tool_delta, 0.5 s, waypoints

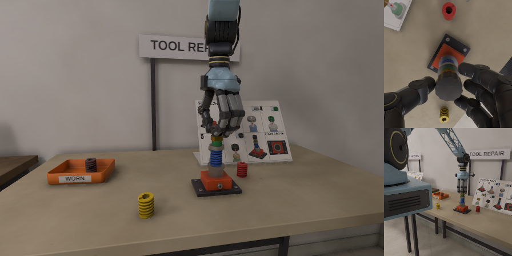R 78 107 598, 1 100 0, 62 0 -78, 47, tips 0 -33 176, 30 24 176, 0 37 179, -30 22 176. Camera 1124, 0 18 98, 100 -1 0

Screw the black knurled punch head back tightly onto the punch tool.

R500500500500500385508t500494500i500512502m500502499r500514502
